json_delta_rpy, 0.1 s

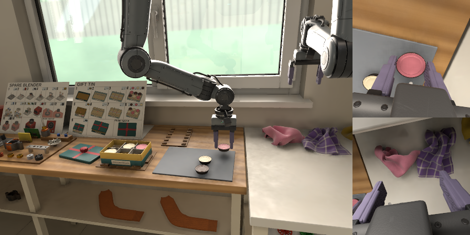R 361 -263 274, 17 0 -98, 0 -100 0, 94. L 209 46 47, 0 0 -100, 0 -100 0, 50. Base. Camera -700 4 488, 91 24 -33, 23 -97 -6

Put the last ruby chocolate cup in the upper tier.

{"left": {"position": {"x": -6.1, "y": 19.4, "z": 8.9}, "grip": 0.50}}
